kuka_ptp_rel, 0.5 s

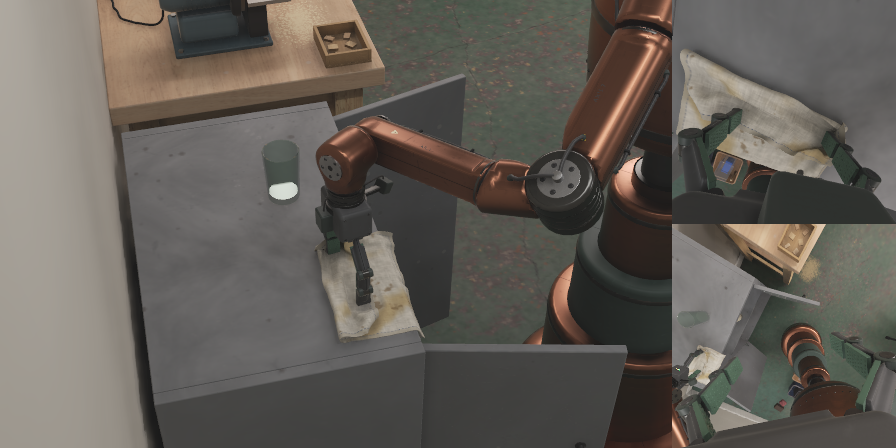R joints 102 25 -66 70 -80 102 -112, 502 94 1326, 0 0 -100, 0 -100 0, 138. L joints -5 61 -4 98 60 -86 61, 380 624 906, 0 1 -100, 80 -59 -1, 131. Torso joints 572. Camera -309 1710 2177, 41 -62 -67, -85 -53 -3

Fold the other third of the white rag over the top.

L: PTP_REL {A1 -0.59, A2 3.95, A3 1.06, A4 4.75, A5 2.09, A6 -3.21, A7 -4.15}
L: GRIP(122.9)
